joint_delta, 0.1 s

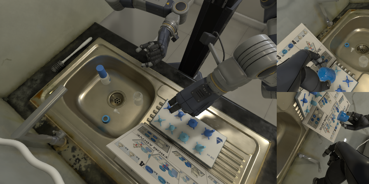R joints 24 65 -107 123 -19 -96 11, 471 -57 340, 82 -51 -26, 53 85 2, 41, tips 15 8 124, 15 85 125, 6 43 74, -10 40 66, -21 39 60. L joints 38 65 -47 94 57 -97 19, 537 173 370, -11 -12 -99, -95 29 7, 36, tips 15 -21 125, 24 -71 125, 6 -72 125, -10 -42 56, -22 -42 51. Torso joints 637. Base. Camera 748 197 835, -28 -30 -91, -66 75 -4

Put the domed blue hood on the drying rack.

R535495540524560509518500t500501500i500500500m500500500r500500500l499500500 L513495486508474507491485t500491499i499504499m500505499r500500500l500500500 T499 B500500500
